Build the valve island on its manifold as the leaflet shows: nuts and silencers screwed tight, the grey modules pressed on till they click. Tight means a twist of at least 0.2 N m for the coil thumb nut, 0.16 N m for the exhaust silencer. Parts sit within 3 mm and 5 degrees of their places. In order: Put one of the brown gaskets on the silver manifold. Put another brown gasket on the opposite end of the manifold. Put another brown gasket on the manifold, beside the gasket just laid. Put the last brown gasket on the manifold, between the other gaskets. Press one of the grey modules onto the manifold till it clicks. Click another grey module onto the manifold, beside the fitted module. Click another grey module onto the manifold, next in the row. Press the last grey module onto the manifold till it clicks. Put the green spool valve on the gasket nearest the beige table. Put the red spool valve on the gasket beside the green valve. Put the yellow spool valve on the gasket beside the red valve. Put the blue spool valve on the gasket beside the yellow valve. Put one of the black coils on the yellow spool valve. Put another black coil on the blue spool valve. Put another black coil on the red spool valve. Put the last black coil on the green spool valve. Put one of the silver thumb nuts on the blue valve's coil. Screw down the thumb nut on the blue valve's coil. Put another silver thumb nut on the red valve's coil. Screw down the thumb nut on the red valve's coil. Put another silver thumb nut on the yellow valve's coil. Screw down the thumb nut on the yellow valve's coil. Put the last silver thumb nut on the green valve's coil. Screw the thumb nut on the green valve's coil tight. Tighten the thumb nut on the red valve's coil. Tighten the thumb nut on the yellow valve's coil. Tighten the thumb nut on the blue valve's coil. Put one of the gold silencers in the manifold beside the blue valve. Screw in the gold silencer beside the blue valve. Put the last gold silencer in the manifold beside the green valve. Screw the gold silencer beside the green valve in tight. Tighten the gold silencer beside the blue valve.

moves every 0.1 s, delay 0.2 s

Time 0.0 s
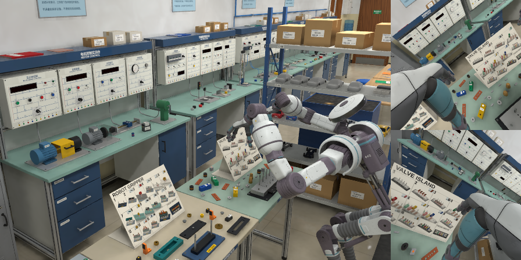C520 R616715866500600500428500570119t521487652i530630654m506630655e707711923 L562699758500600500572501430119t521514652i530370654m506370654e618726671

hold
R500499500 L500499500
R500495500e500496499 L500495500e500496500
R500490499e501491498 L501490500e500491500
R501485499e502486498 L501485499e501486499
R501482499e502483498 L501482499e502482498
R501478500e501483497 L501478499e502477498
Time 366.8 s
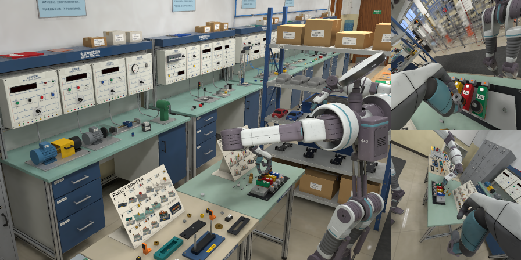C520 R713696881500600500407500463022t524529633i525588635m509554592e824644826 L605761791500600500402500482010t522465654i524422656m509446593e542671692

Lt501486496i502513495m500501496
hold
Lm500500496
Lm500500496
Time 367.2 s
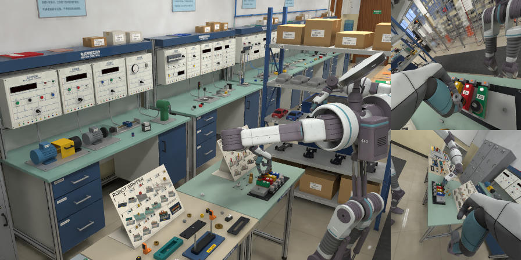C520 R713696881500600500407500463022t524529633i525588635m509554592e824644826 L605762791500600500402500482008t522464653i524423655m509446589e542671692

Lm500500496
Lm500500496
hold
Lm500500496
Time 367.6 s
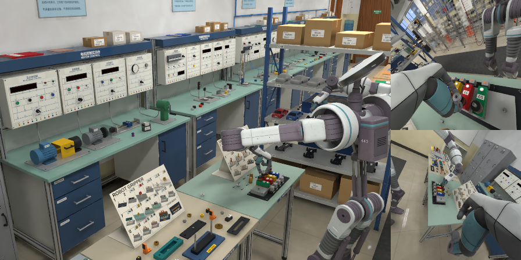C520 R713696881500600500407500463022t524529633i525588635m509554592e824644826 L605762791500600500402500482008t522464653i524423655m509446585e542671692

hold
hold
Lm500499498
hold
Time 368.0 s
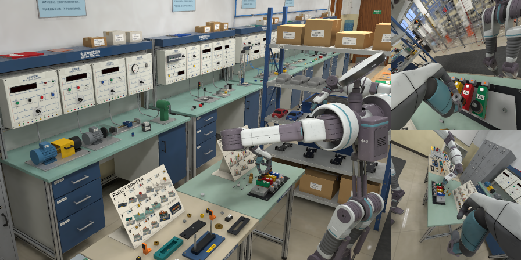C520 R713696881500600500407500463022t524529633i525588635m509554592e824644826 L605762791500600500402500482008t522464653i524423655m509446580e542671692

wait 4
Lt501490497i501510497m500500501
Lt500502500i500498500m500500502
Lt500505500i501495500m500500503
Li500496500m500500504
Lt501503500
Lt502501500i499499500m500500503
hold
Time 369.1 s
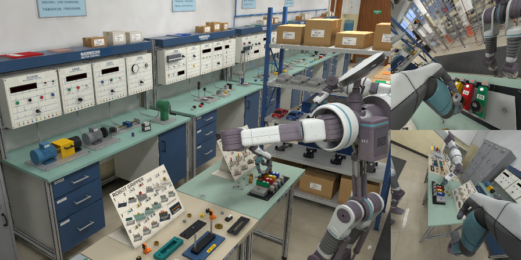C520 R713696881500600500407500463022t524529633i525588635m509554592e824644826 L605761791500600500402500482015t521468653i524419655m509445582e542671692

Lt501496499i500504499m500500502
Lt501488498i501511498
Lt501483497i502517497
Lt497485497i502516497m500500501
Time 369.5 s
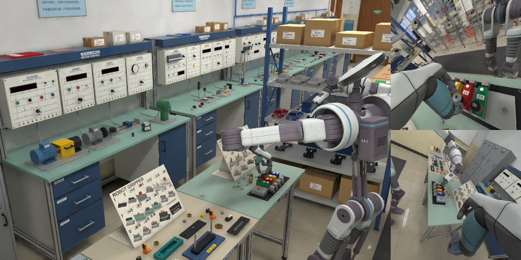C520 R713696881500600500407500463022t524529633i525588635m509554592e824644826 L605762791500600500402500482013t523466652i524421654m509445585e542671692

Lt497485497i503515496
Lt497485496i504515495
Lt497484496i505516495m500500501
Lt497483496i505516495
